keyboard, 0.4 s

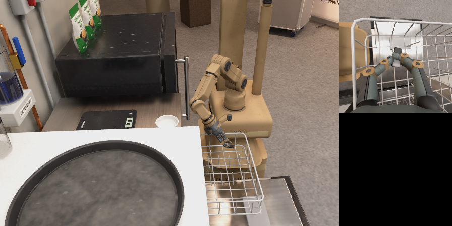R 206 896 1021, 58 79 -20, -5 -21 -98, 3, tips 0 -10 121, 10 0 120, -10 15 123. Camera 1413, -3 57 82, 100 6 0

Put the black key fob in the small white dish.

> a9 r38 s40 i1 e26 l7 x3 thumb 0 3 -1 index 0 -3 -1 middle 0 -3 -1
